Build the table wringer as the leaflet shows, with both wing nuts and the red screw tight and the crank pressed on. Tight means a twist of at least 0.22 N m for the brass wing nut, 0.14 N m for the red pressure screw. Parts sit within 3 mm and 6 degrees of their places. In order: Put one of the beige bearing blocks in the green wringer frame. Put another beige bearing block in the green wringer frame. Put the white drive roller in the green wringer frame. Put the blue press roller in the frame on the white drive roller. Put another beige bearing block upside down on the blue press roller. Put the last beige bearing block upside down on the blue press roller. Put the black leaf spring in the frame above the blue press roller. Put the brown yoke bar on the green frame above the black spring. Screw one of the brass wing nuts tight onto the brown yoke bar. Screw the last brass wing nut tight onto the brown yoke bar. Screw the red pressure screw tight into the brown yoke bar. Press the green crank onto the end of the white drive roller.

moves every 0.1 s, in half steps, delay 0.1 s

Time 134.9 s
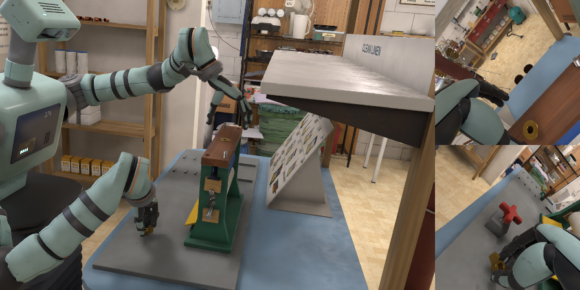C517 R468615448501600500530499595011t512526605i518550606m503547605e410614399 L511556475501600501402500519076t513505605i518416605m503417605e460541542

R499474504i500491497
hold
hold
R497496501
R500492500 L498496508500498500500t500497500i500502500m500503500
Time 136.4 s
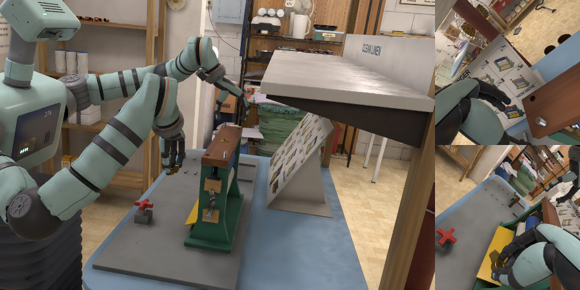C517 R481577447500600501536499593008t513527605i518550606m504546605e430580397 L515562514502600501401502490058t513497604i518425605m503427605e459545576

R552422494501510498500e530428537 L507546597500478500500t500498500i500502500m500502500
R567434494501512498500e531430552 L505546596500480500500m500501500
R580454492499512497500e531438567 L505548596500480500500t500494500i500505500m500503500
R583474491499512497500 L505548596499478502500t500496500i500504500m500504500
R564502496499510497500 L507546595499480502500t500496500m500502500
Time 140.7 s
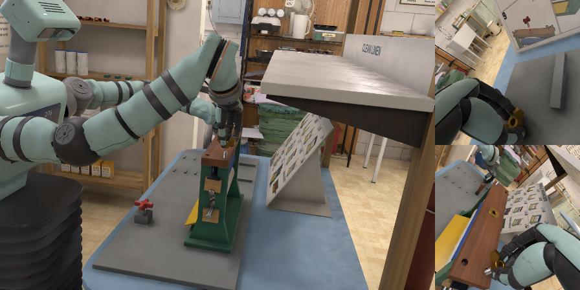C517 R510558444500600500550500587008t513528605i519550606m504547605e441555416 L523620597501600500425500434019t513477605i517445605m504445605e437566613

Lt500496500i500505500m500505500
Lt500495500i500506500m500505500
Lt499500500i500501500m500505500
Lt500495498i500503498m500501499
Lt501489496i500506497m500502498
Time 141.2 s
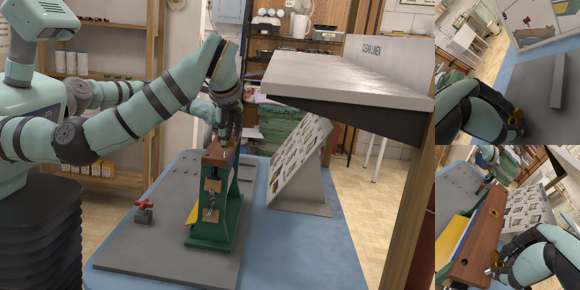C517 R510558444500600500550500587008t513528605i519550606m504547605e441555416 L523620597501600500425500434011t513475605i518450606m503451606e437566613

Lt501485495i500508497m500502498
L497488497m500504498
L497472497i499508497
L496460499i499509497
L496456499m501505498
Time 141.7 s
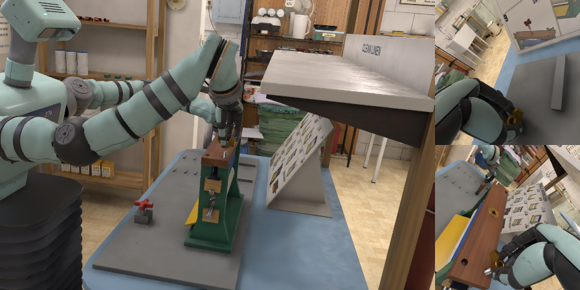C517 R510558444500600500550500587008t513528605i519550606m504547605e441555416 L523618597501600500425500434009t513472604i518451605m503451605e436565613

L499464497t502487496
hold
hold
Lt502486496
hold
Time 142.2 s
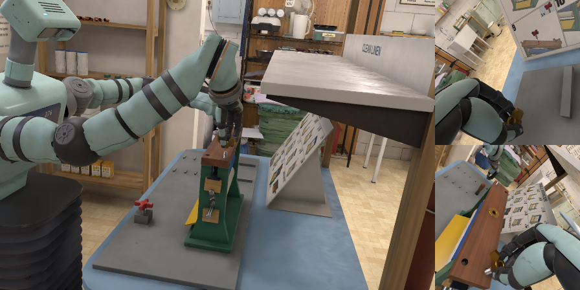C517 R510558444500600500550500587008t513528605i519550606m504547605e441555416 L523611597501600500425500434009t513473604i518451605m504451605e436563613

L495486484
L493468458
L492454434
L490444419500498500500
L487440412
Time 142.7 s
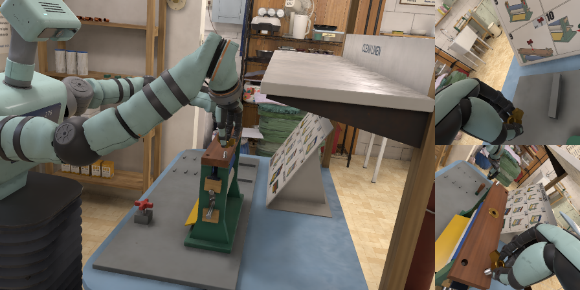C517 R510558444500600500550500587008t513528605i519550606m504547605e441555416 L522607591501600500425501434009t513472604i518451605m504450605e438562611

L485442411500498500500
L486442413
L488440412
L488440412
L488440412500498500500t503487495i499509496m500506497
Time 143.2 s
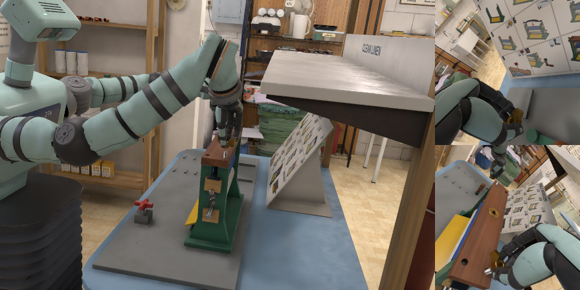C517 R510558444500600500550500587008t513528605i519550606m504547605e441555416 L519591564501600500426501433009t513472604i518451605m504450605e447556601

L488442412
L488444412
L486444413
L485442411500498500500e520446426
L483442410e511430421
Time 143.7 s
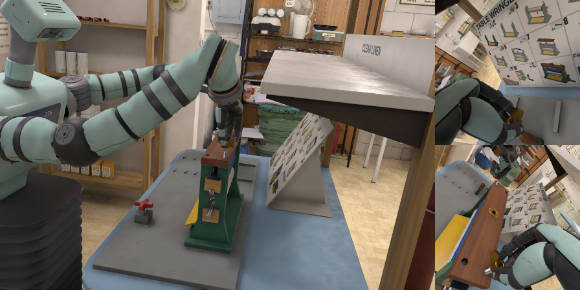C517 R510558443500600500550500587008t513528605i519550606m504547605e441555416 L516576540501600500427501432008t514472604i518451605m504451605e456545585

Re503496505 L483442410e501428418
L485442411498500499500e498440415
L487446412e496450408
L489458423e493462418
L491482443498498499500e497484438
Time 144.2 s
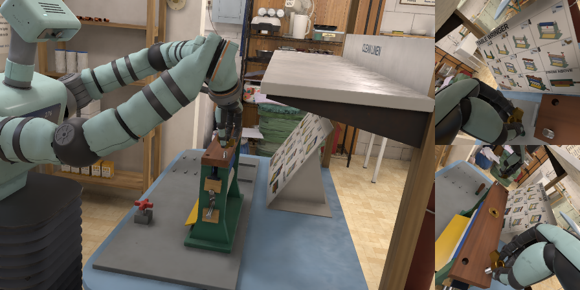C517 R510558443500600500550500587008t513528605i519550606m504547605e441555416 L512561515501600500428501431008t514472604i518451605m504451605e455526562

L494498467e504504461
L495500488
hold
hold
hold
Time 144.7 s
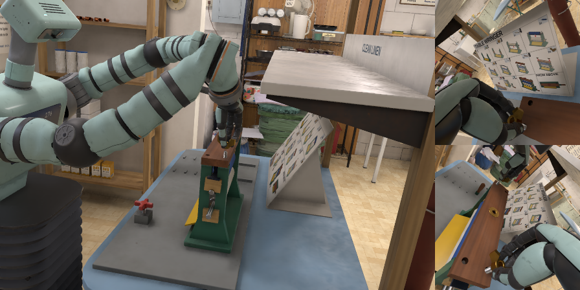C517 R510558443500600500550500587008t513528605i519550606m504547605e441555416 L511559506501600499428500430008t514472604i518451605m504451605e454524554

Lt500487496i499509497
hold
L497498503
hold
L497496503
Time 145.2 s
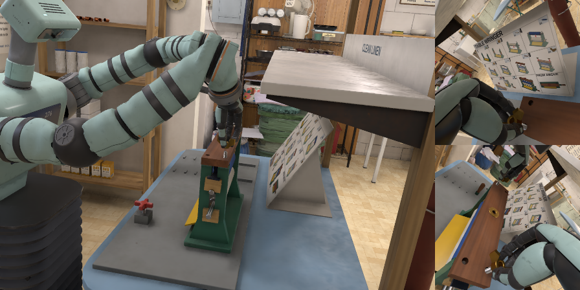C517 R510558443500600500550500587008t513528605i519550606m504547605e441555416 L511559506501600499428500430009t513473604i518452605m504451605e454524554

hold
hold
R498502499503500497500t503515495i498486495 L496502501505500497500
R498508499506500496500 L496508501508500496500
R496508499 L496508501505500497500
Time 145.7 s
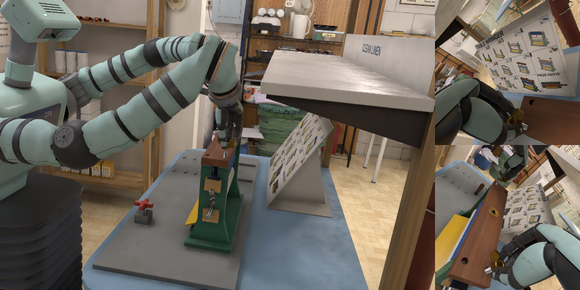C517 R510559443502600502550498587008t513528605i519550606m504547605e441556415 L511560507502600502428503430009t513473604i518452605m504451605e454524554

R496508499502500501500 L497506501
R496506501 L497504501
R493504502 L497504501t502486496
R494502500
L497498501
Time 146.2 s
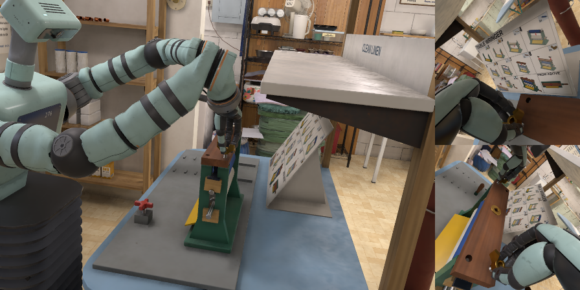C517 R510561443502600503550496587008t513528605i519550606m504546605e440559414 L511562507503600503428504430008t513473604i518452605m504451605e455525554

hold
hold
hold
hold
R497496503
hold
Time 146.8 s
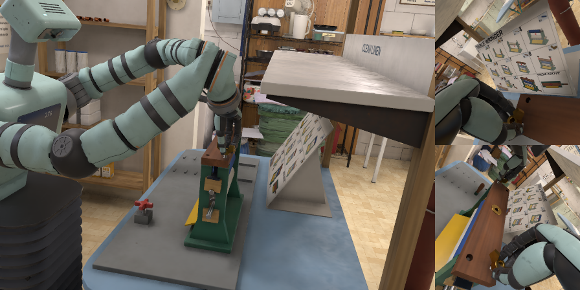C517 R510561443502600503550496587008t513528605i519550606m504546605e440560414 L511562507503600503428504430008t513473604i518452605m504451605e455525554

hold
hold
R496504501i498485494m500499500 L497504501
R496510501500504500500 L497508503500504500500
R496504501500516500500 L497504503500516500500
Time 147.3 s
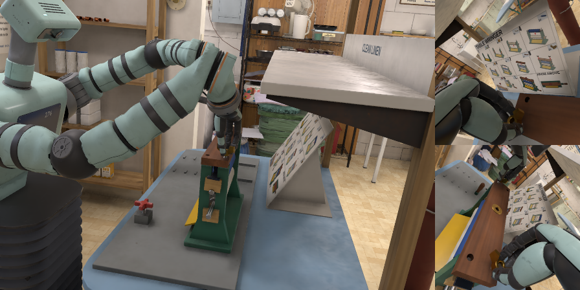C517 R510562443502600503550496587008t513528605i518550606m503547605e440560414 L511563507503600503428504430008t513473604i518452605m504451605e455525554

R496502501500530500500 L497500501500530500500
R496502501500538500500 L497500501500538500500
R496500501500540500500 L497500501500540500500
R496500501500540500500 L497500501500538500500
R496500501500538500500 L497498501500538500500
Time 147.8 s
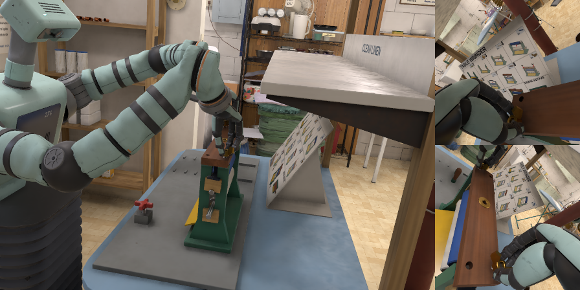C517 R510562443503600503571496570008t511528604i517550606m503547606e438564409 L511564507504600502412504452008t515473605i518452605m504452604e457530562

R496500499500538500500e497512495 L497498501500540500500
R494500498500536500500t503511497i500489496 L496498501500536500500t499489496i499507498m500502499
R489498496499524504500t501504499i500496499m500499500 L491494501497522503500t499496499i500502499m500501500
R483494494496508505500t500499500i499500500m500500499 L487490500496508507500t499501500i500500499m500499500
R488494498496502505500t500497500i499500499m500500499 L496492501t499502500i500500499
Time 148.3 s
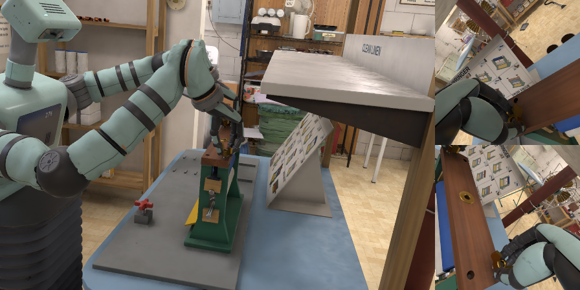C517 R509562443502600501590498544010t511529604i518553607m503550607e437566406 L510563507502600500402502482009t517472604i518449606m504451605e457535570

R497496501t500498500i499497499m500497499 L503492503t499501500i500502499
R503496505500500500500t500498500i500497499m501498499 L508494502t499500500i500501500m500499500
R508498507t500496500i500500499m501501499 L511496504t499502500i500498500m500497500e510520489
R512498508t501491500i500507499m501510499 L515498505t498507499i500490500m500490500e507516490
R514498509t501497500i500502500m500506499 L517500506t497512499i500485501m500485501e505510491
